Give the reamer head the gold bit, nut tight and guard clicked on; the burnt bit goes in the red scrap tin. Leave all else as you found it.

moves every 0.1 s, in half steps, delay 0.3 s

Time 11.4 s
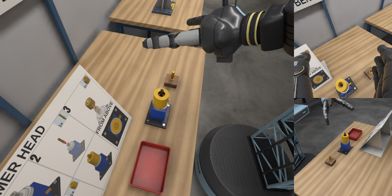C555 R520569350434550556573525564152t500408676i530590678m500590678r470590678e633486230

hold
Ri500503499r500503499
Ri500513494r500513494
Ri500520490r500520490
Ri500528483r500528483
Ri500522485r500522485
Ri500512491r500512491
Ri500506495r500506495
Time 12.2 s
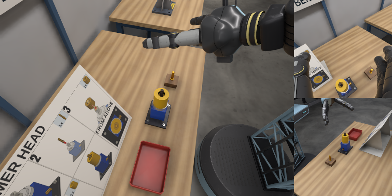C555 R520569350434550556573525564152t500408676i530606671m500590678r470606671e633486230

hold
hold
R501508498500494496500t500504500i500502498m500497500r500502498
R501520492500482489500t500507500m500493500
R499538487502468479500t500510500m500490500
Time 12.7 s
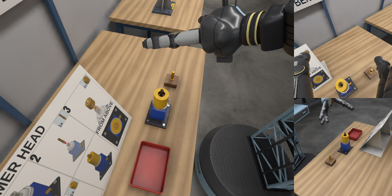C555 R520569349434550556573525564152t500407676i530623659m500590678r470623659e633486230

R499552480501456472500t500510500m500490500
R499562476499448465500t500510499m500490499
R499562476500444463500t500508499m500490499
R497562475499444465500t500507500m500489500
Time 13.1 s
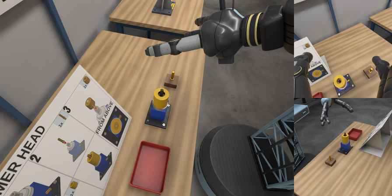C555 R520573348432555549567518572145t500414676i530622659m500583679r470622659e631485232

R495562474499444465500t500506500m500489500
R496554477498452469500t500507500m500489500
R498540484499464476500t500507500m500489500
R500522489498478484500t500508500m500489500
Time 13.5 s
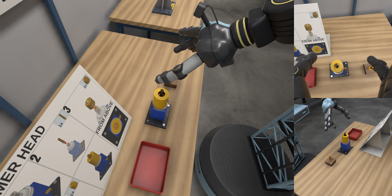C555 R520584343433569527542505591124t500424676i530622659m500571678r470622659e621478244

R500510496499490493500t500508499m500489500
R500502500t500509500m500495500
Rt500509500m500495500
Rt500509500
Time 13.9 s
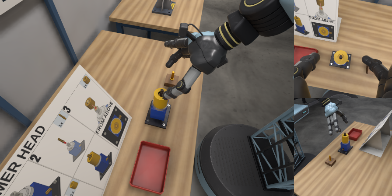C555 R519595338442581507512500599101t500432676i530622659m500556678r470622659e613474254

Rt500510500m500497500
Rt500499500m500497500
Rt500508500i500500499m500483498r500500499
Rt500501500i500502498m500499500r500502498
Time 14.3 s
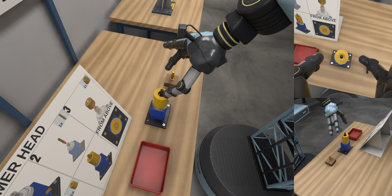C555 R519596337443582506511500599084t500442676i530622659m500549678r470622659e612473254

R496504500t500504500i500503497r500503497
R486516498t500503500i500503497m500508501r500503497
R478534495i500503497r500503497
R484564498m500502500
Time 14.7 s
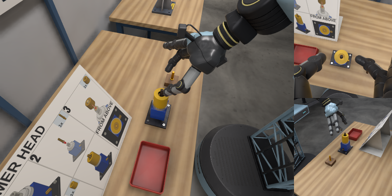C555 R519596337443582506511500599070t500447676i530620661m500540677r470620661e612473254

R494582498i500503497r500503497e434566477
R500584500e435572474
R500570500i500503497r500506494e446564478
R502550501i500503497r500507494e462548487
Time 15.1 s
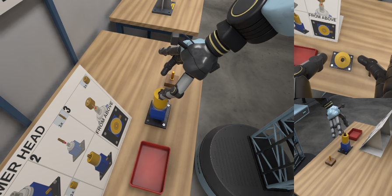C555 R516603337443582506511500599074t500450676i530619662m500547678r470619662e605479253

R502532501e478530491
R502514501i500505496r500503497e488514497
Rr500503497e496504498
Ri500505496
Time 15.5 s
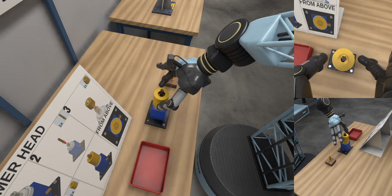C555 R516618337443582506511500599074t500450676i530616664m500547678r470619662e594492248

Ri500505496r500505496
R500500500t500502500i500504496m500498500r500504496
Rt500506500m500494500r500503497
Rt500509500i500503497m500491500
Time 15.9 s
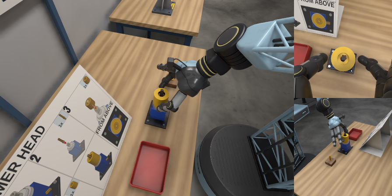C555 R516620337443582506511500599074t500450676i530620661m500547678r470621660e592494248

Rt500511500m500489500
Rt500512500m500488500
Rm500493500
Rt500509498i500502498m500487497r500497503
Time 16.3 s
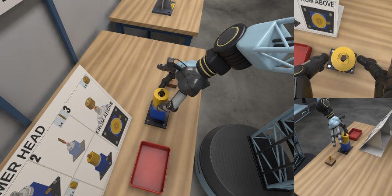C555 R516620337443582506511500599065t500455676i530620661m500543678r470624657e592494248

Rt500518494i500499501m500471490r500493506
Rt500529489i500496503m500456481
Rt500529489i500493505m500455480r500492506
Rt500530489i500492506m500454480r500492506
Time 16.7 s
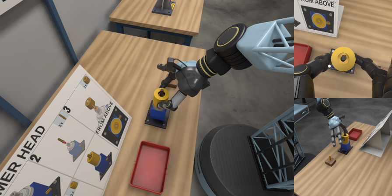C555 R516620337443582506511500599049t500463677i530621661m500535678r470624657e592494248

Ri500492505r500492506
R502496501i500492505r500492505
R502486501i500493504r500492505
R502476501i500492505r500492505
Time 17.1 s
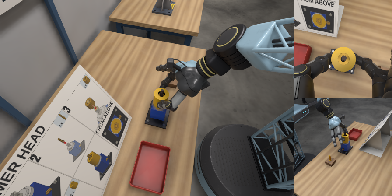C555 R516620337443582506511500599045t500465675i530613666m500534678r470615665e592494248

R502468501i500492504r500492505
R500462500
R500444500e543450517
R500426500i500496502e556438521
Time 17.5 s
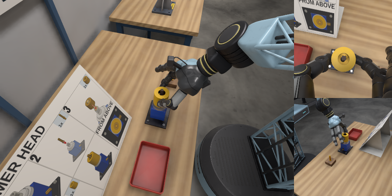C555 R516617337443582506511500599045t500465675i530604672m500534678r470605671e594492248

R500418500e564434524
R499414502e567436527
R498408510e566440529
R495416528500504500500e546454530
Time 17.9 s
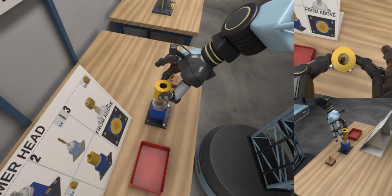C555 R516606337443582506511500599045t500465675i530598675m500533678r470600675e602482252

R490456563500510500500e493484532
R485498591500516500500e443510533
R484522608500518500500e418524536
R487524607500518500500e414528541
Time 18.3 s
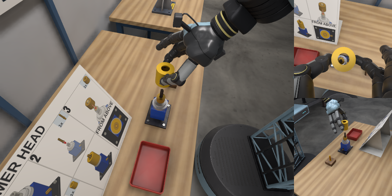C555 R516588339443582507512500599045t500465675i530595676m500533678r470600675e615469258

R489524608500518500500e416532541
R488528605500520500500e417536544
R487540601500520500500e416544541
R488552592502520501500e415552539
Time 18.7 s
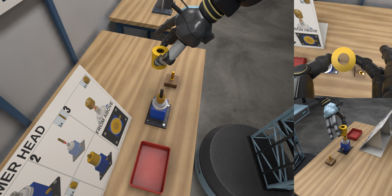C555 R513589357444582512522500598045t500465675i530595677m500533678r470600675e600473265

R491574576502514501500e414564536
R493590555502508501500e418572531
R498604532e423580518
R501608513e430586508
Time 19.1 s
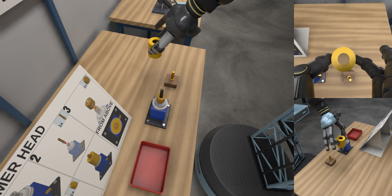C555 R510598381447582520537501593045t500465675i530595677m500533678r470600675e583482275

R501608503e437590500
R503602499e447588498
R501580498e461570499
R501554498e476550497
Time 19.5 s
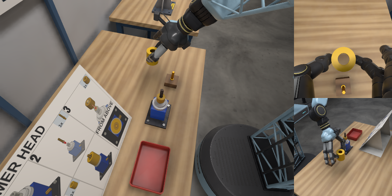C555 R509619389448582522540500592045t500465675i530595677m500533678r470600675e566498280

R501526498
hold
hold
hold
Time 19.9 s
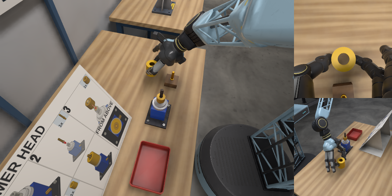C555 R509636390448582523540500592045t500465675i530595677m500533678r470600675e557512280

R501508498
R500516500
R500520500
R500518500
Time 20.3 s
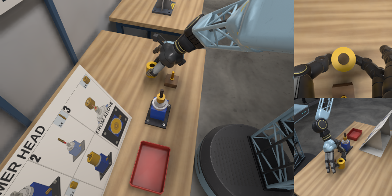C555 R509637390447582523540500592045t500465675i530595677m500533678r470600675e557514280

R502518501
R502518501
hold
hold
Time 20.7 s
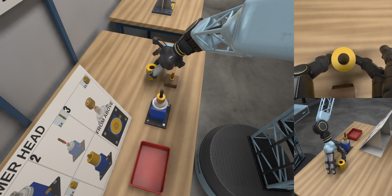C555 R509640389448582523540500592045t500465675i530595677m500533678r470600675e556517280

R500502500
hold
Rt500523493m500464487
Rt500508498m500487497
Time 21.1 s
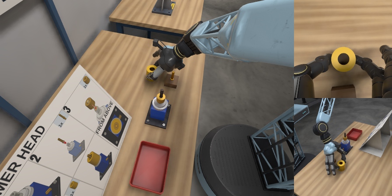C555 R509643389447582523540500592045t500465675i530595677m500533678r470600675e555519280

Rt500499500m500500501
Rm500501500
hold
Rt500500499
Rt500498500m500502500
Rt500493500i500510495m500506500r500508495
R500498500t500489500i500517491m500510500r500514491
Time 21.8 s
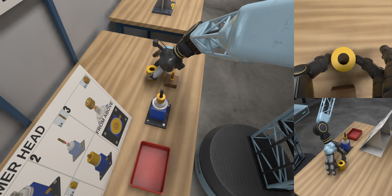C555 R509643389448582523540500592050t500463675i530595677m500536678r470600675e555519280

R500480500t500491500i500522486m500507500r500515490
R500458500t500495500i500518487r500515489
R502432496498502499500r500512491e532438496
R502420490496506498500i500508494r500509493e544422492
R501432477493516497500i500505496r500505496
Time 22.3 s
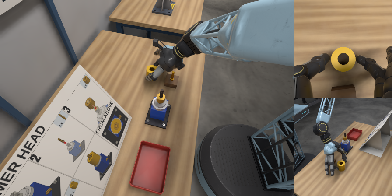C555 R509642389448582523540500592064t500456675i530607670m500543678r470609669e555517280

R502458464485530494500r500502498
R503474456481536492500
R504476454481538492500
R503478456481534492500e549434511
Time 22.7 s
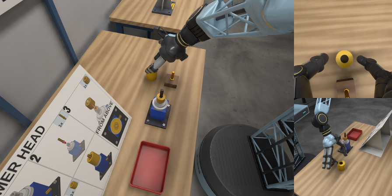C555 R509628388449583523543502590068t500453675i530623659m500544678r470623658e564503279

R499478459483532493500e540450508
R501480461483532493500e528478483
R501480460483532493500e513514451
R501480455483532493500e503544424
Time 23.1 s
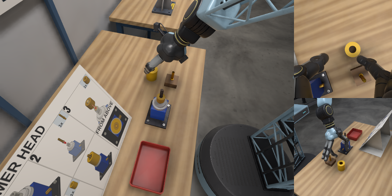C555 R510623379458588524564510576068t500453675i530625657m500544678r470624657e574487280

R502478453482536491500e497568406
R503476450480540490500e495580405
R502476447480542490500e499568424
R504474443481544488500e505544446
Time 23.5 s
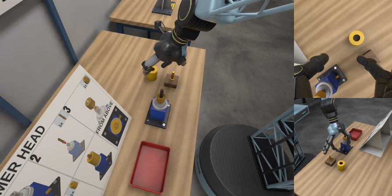C555 R511618369469593521582515555068t500453675i530625657m500544678r470624657e579488272

R503470439479548487500e509526463
R505468435479552487500e509518471
R503468428477556486500e510516476
R504466426477558486500e508512481
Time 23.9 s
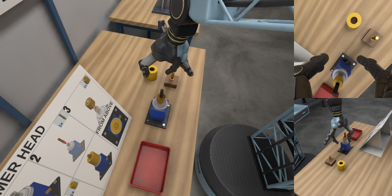C555 R512612358482597516596514525068t500453675i530625657m500544678r470624657e579501255

R504470437481548488500e505508487
R504478454487536490500
R502490475491520494500
R500496489
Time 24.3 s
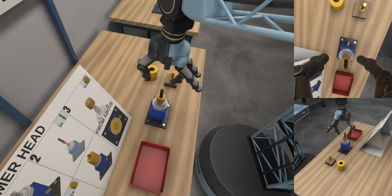C555 R514605343495600506598506483068t500453675i530625657m500544678r470624657e582504249

hold
hold
R500516500498500499500t500501500m500499500
R500532500t500505500m500495500
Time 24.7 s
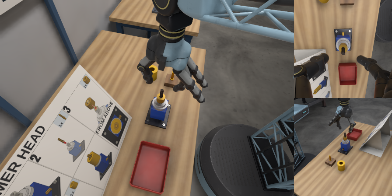C555 R515602337500600501594500466068t500453675i530625657m500544678r470624657e583504248

R499552502t500508500m500492500
R502562501t500511500m500489500e481530499
R502560501t500503500m500498500e482530497
R500548500t500508499i500499501m500488498r500497502e486524498
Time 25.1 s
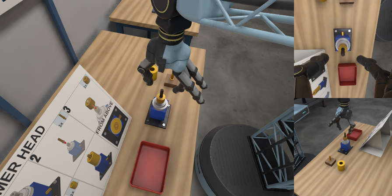C555 R515605337500600500594500466066t500454675i530625657m500543678r470624657e582505248

R500536500t500501500i500500499m500499500r500501500e489516500
R500526500t500504500m500496500r500501499e494512500
R502514501t500501501e496508498
Rt500511498i500501499m500482496r500497503
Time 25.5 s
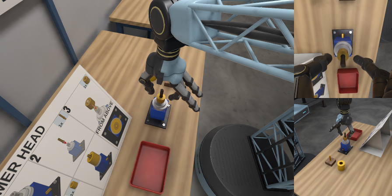C555 R515617337501600500594499466050t500462675i530624657m500535678r470624658e578511248

R500500500t500500501i500504496m500500501r500501500
Rt500501500m500499500
Rt500499501i500505495m500504502
Rt500504500
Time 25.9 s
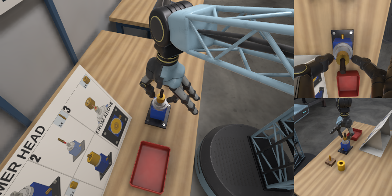C555 R515621337500600500594500466039t500466675i530620661m500528677r470624657e577513248

Rt500508500
Rt500510500
Rt500505499i500504496m500489497r500500499
Rt500512495i500501499m500474491r500497502
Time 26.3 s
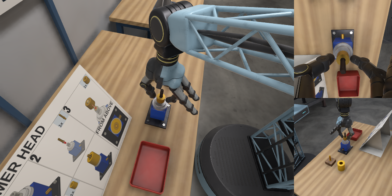C555 R515621337500600500594500466037t500468676i530619662m500528678r470623658e577513248

R502500501500494500500t500520491i500498502m500463484r500494505
R500500500500464500500t500523490i500495504m500463482r500494505
R500498500500432500500t500525490i500494504m500463482r500495504e504472517
R500498500500414500500i500494504r500496503
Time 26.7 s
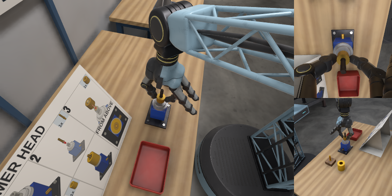C555 R515621337500600500594500466026t500474675i530618663m500523677r470619662e577513248

R500498500500412500500i500494504r500496503e506464522
R500498500500412500500t500524490i500493505
R500498500500410500500e507462526
R500498500500408500500
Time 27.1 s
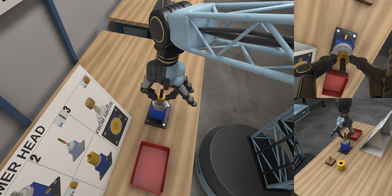C555 R515621337500600500600500507024t500475675i530611668m500522677r470612668e578508251

R500498500500408500500i500502499r500498501e507462531
R500498500498410499500
R500498500498410499500e508462533
R500498500499408502500r500497502
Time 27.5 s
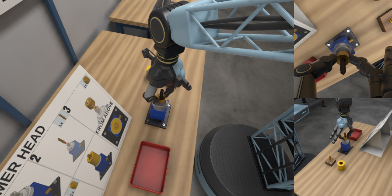C555 R515621337501600500575499566024t500475675i530605672m500522677r470609669e579500256

R500498500499408502500e509460536
R502498501500408500500
R500500500500408500500
R500498500498406499500r500501499e508464544
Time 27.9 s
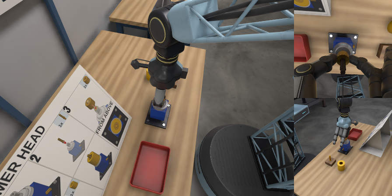C555 R515621337500600500518500598024t500475675i530606672m500522677r470607671e580492264

R502498501498404499500
R500500500500404500500r500500499
R502498501500404500500r500497501e507468546
R502500501500404500500r500495502
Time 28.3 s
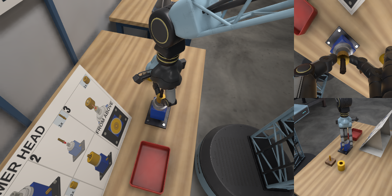C555 R515621337500600500452500588024t500475675i530606672m500522677r470605672e582484273

R501500498498402499500r500493503
R502498501498400499500r500493503e508474551
R502500501501400498500
R500500500500402500500
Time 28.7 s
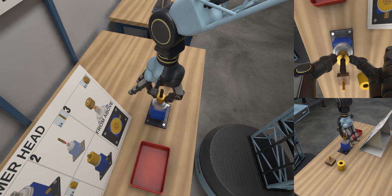C555 R515621337500600500406500535024t500475675i530606671m500522677r470602673e584477282

R502500501498402499500
R502500501500400500500e506482548
R500500500500398500500
R500500500501396498500
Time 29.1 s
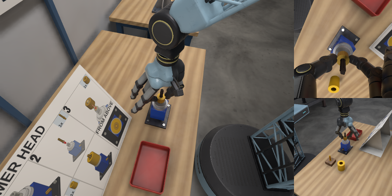C555 R515621337500600500404500472024t500475675i530606671m500522677r470596675e585471293

R500500500501396498500e505488545
R500500500500396500500
R500500500500396500500e505490545
R500500500498396499500
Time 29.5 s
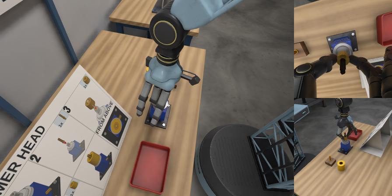C555 R515621337500600500448500415023t500475675i530606671m500522677r470596676e587467304

R500500500500396500500e506492543
R500500500500396500500
R500500500500396500500
R500500500498398499500e506496543
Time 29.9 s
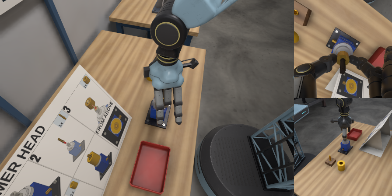C555 R515621337500600500530500405023t500475675i530606671m500522677r470596676e588465314

R500500500497416501500
R501500498500442500500e505498545
R501500498500460500500e506498561
R501502498500468500500e507502572
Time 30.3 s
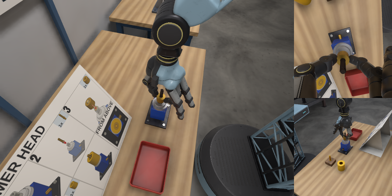C555 R515621337501600500588499452023t500475675i530606671m500522677r470596676e589464323

R501502498499468502500e508504575
R501500498497468501500e508508577
R501502498498468499500e507512578
R501500498500478500500e504510558
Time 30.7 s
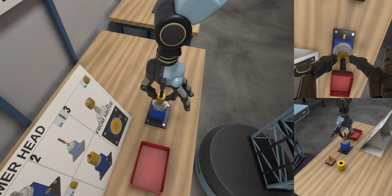C555 R515621337501600500599499486023t500475675i530606671m500522677r470596676e590464335

R501500498
hold
R501500498498500499500
hold
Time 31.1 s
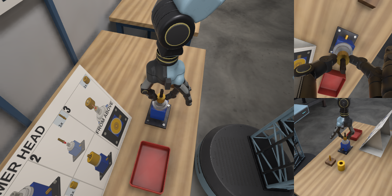C555 R515620337500600500600499507023t500475675i530606671m500522677r470596676e592466349

hold
Rt500521491m500466484r500499501
Rt500510497i500501500m500484495e501502509
Rt500499500m500499500r500500499
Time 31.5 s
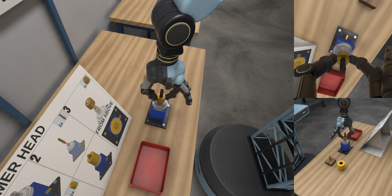C555 R515620337501600500600499508023t500475675i530606671m500522677r470596676e592466350

R501502498499508502500m500501500r500500499e502504512
R499502497500544500500i500500501
R500502500500582500500t500499500i500498502r500501500
R500500500500600500500t500498500i500499501m500501500
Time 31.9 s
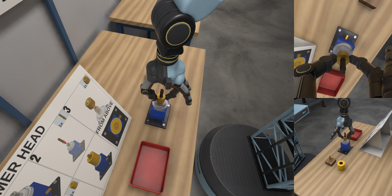C555 R515620337501600500600499508025t500474675i530606671m500523678r470595676e592466352

R502498501500604500500t500497500m500502500
R501498503500604500500
R500500500500604500500
R500500500501604498500i500508494m500502500r500513493
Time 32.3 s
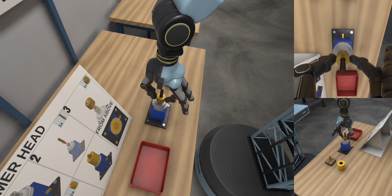C555 R515621337500600500592500461029t500472675i530604673m500525678r470596675e591465347

R500500500501604498500t500499500i500515489m500502500r500517491
R500500500503604499500i500512491r500517490e494498446
R500500500502604501500i500510493r500515490
R500498500500604500500m500501500r500512490
